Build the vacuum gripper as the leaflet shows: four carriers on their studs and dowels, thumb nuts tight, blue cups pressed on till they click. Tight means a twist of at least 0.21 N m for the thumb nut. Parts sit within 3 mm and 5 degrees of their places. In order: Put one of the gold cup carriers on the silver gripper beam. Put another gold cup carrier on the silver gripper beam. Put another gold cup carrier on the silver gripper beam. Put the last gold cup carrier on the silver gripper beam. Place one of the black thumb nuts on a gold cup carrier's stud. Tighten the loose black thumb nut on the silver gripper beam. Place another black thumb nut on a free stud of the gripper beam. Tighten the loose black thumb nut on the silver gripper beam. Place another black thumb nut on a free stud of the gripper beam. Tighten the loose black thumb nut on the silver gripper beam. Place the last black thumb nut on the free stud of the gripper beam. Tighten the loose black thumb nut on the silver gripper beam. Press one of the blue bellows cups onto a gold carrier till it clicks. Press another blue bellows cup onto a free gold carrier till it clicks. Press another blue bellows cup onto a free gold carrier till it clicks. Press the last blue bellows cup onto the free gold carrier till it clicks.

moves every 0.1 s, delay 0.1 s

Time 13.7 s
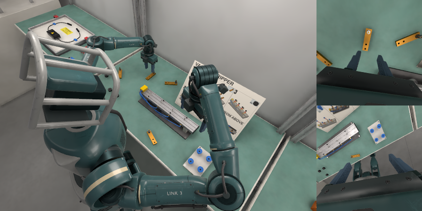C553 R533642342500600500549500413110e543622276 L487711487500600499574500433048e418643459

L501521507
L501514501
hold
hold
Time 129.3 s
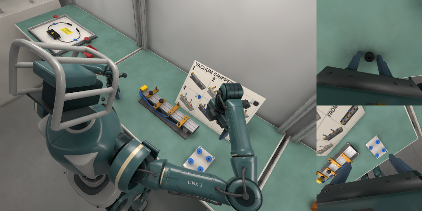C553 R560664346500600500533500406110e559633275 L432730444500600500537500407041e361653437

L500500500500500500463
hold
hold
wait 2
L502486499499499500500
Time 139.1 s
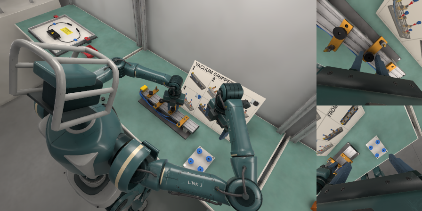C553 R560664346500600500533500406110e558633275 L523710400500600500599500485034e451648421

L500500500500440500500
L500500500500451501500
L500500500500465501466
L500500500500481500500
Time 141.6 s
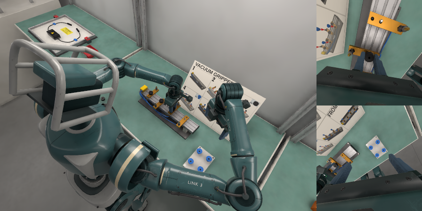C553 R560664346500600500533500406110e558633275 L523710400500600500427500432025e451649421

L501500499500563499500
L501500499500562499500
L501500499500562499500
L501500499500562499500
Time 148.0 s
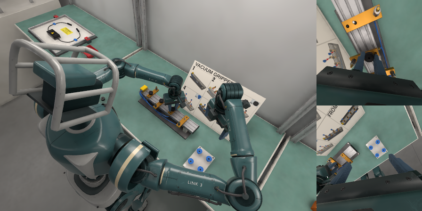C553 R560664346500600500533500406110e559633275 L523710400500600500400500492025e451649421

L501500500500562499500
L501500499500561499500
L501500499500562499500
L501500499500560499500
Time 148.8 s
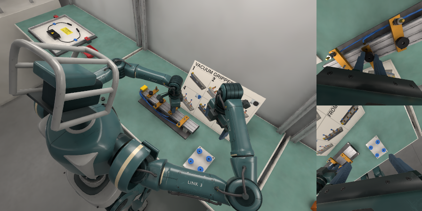C553 R560664346500600500533500406110e558633275 L523710400500600500495500600026e451649421

L499500500
L500500500500496500500
L500500500500475500500
L500500500500452500500
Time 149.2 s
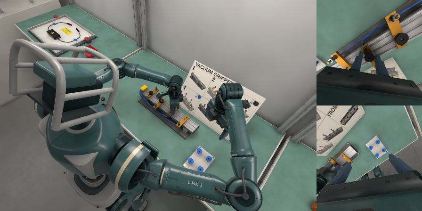C553 R560664346500600500533500406110e559633275 L523710400500600500499500600034e451649421

L500500500500440500500
L500500500500438500500
L500500500499438500500
L500500500499438500500
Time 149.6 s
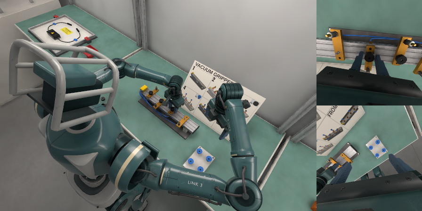C553 R560664346500600500533500406110e558633275 L523710400500600500430500572034e451649421

L500500500499437500500
L500500500500438500500
L500500500500438501500
L500500500500438501500
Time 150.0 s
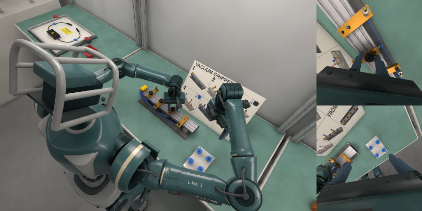C553 R560664346500600500533500406110e558633275 L523710400500600500400500491034e451649421

L500500500500438500500
L500500500500438500500
L500500500500438500500
L500500500499438500500
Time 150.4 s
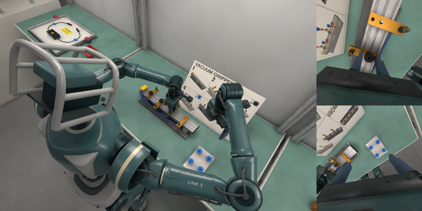C553 R560664346500600500533500406110e558633275 L523710400500600500444500417034e451649421

L500500500500438500500
L500500500500438500500
L500500500500437500500
L500500500500438500500
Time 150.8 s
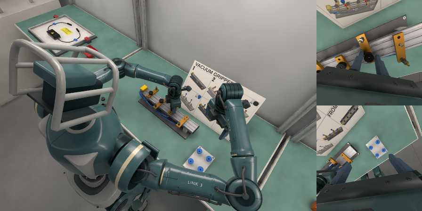C553 R560664346500600500533500406110e558633275 L523710400500600500529500404034e451649421

L500500500500438500500
L500500500499438500500
L500500500499438500500
L500500500499438501500
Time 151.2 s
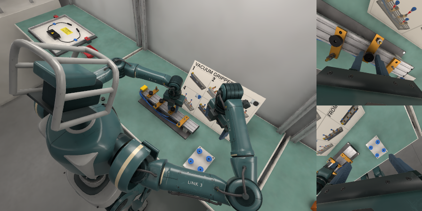C553 R560664346500600500533500406110e558633275 L523710400501600500593499463034e451649422

L500500500500438501500
L500500500500440501500
L500500500500451500500
L500500500500464500466
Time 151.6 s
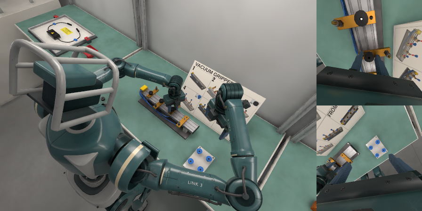C553 R560664346500600500533500406110e558633275 L523710400500600500588500547034e451648421

L500500500500481500500
hold
hold
L500500500500500500500
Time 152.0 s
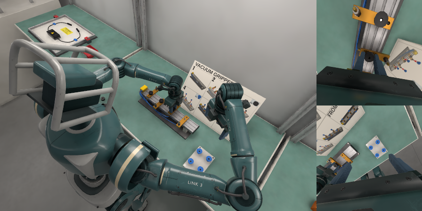C553 R560664346500600500533500406110e558633275 L523710400500600500567500574026e451648421

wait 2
L500500500500525500500
L500500500500550500500
L500500500500561500500
L500500500500561500500
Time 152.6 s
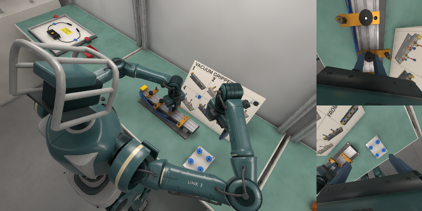C553 R560664346500600500533500406110e558633275 L523710400500600500596500527026e451648421

L500500500500562500500
L501500500500562499500
L501500500500562499500
L501500500500562499500
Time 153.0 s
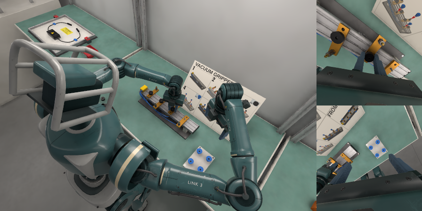C553 R560664346500600500533500406110e559633275 L523710400500600499588500452025e451649421

L501500500501562499500
L501500500500563499500
L501500500500563499500
L501500500500562499500
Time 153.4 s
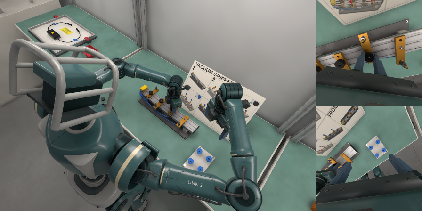C553 R560664346500600500533500406110e559633275 L523710400500600500518500402025e451649421

L501500500500562499500
L501500499500562499500
L501500499500562499500
L501500499500563499500
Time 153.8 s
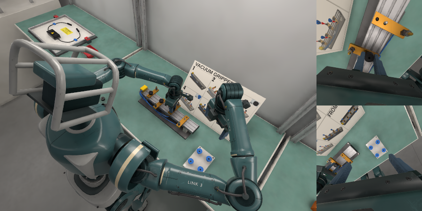C553 R560664346500600500533500406110e559633275 L523710400499600500435500424025e451649421

L501500499500562499500
L501500499500562499500
L501500499500562499500
L501500499500563499500
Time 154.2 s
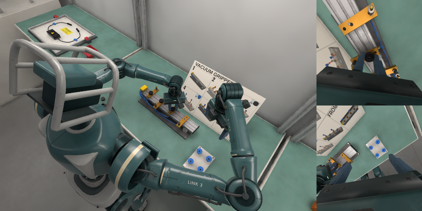C553 R560664346500600500533500406110e559633275 L523710400499600500400499503025e451649421

L501500499500562499500
L500500499499562499500
L500500499499563499500
L500500499500560500500
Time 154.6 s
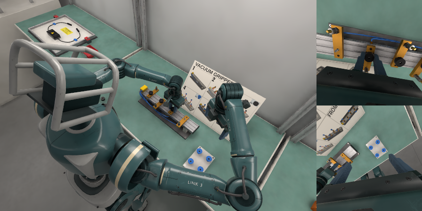C553 R560664346500600500533500406110e558633275 L523711400500600500440500580025e451649421

L500500499500549500500
L500500499500535500515
L500500499500519500509
L500500500
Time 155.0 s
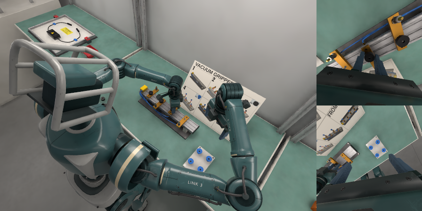C553 R560664346500600500533500406110e558633275 L523711400500600500498500600033e451649421

hold
L500500501500495500500
L500500500500475500500
L500500500500453500500
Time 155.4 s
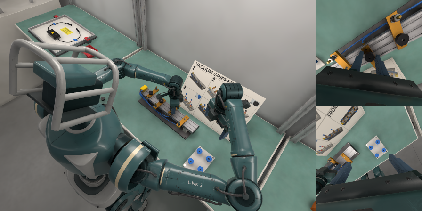C553 R560664346500600500533500406110e559633275 L523711400500600500495500600034e451649421

L500500500499441500500
L500500500499437500500
L500500500500437500500
L500500500500438500500
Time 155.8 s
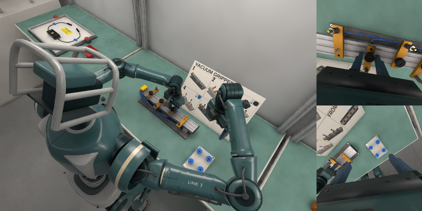C553 R560664346500600500533500406110e558633275 L523711400500600500423501564034e451649421

L500500500500438500500
L500500500499437500500
L500500500499437500500
L500500500499438500500
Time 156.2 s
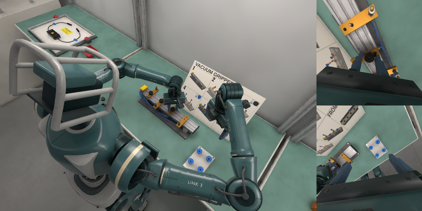C553 R560664346500600500533500406110e558633275 L523711400500600500402500480034e451649421

L500500500500438501500
L500500500500438501500
L500500500500438500500
L500500500500438500500
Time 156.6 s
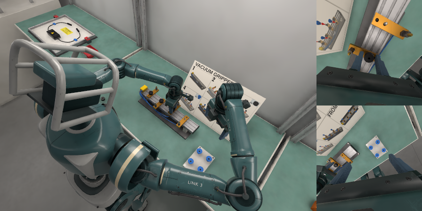C553 R560664346500600500533500406110e558633275 L523711400500600500454500411034e451649421

L500500500500439500500
L500500500500438500500
L500500500500437500500
L500499500499438500500
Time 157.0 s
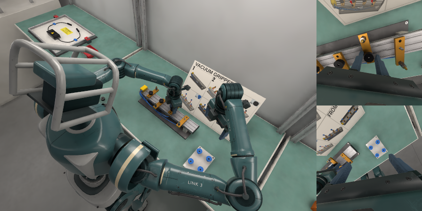C553 R560664346500600500533500406110e558633275 L523711400500600500540500408034e451649421

L500500500499438500500
L500500500500439500500
L500500500500439501500
L500500500500438501500
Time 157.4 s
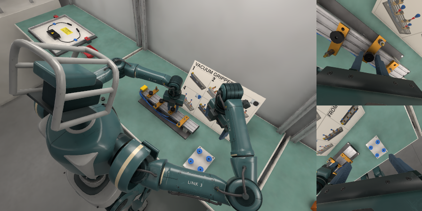C553 R560664346500600500533500406110e558633275 L523711400501600500596499473034e451649422

L500500500499437500500
L500500500500440500500
L500500501500451500500
L500500500500465501466
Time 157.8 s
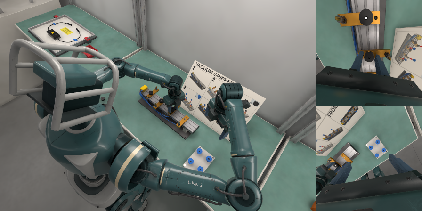C553 R560664346500600500533500406110e559633275 L523711400500600500583500556034e451649421

L500500500500481500500
hold
hold
L500500500500500500500
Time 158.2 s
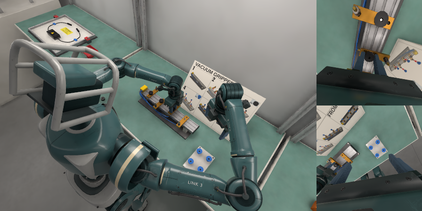C553 R560664346500600500533500406110e558633275 L523711400500600500567500574026e451648421

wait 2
L500500500500523500500
L500500500500547500500
L500500500500558500500
L500500500500558500500
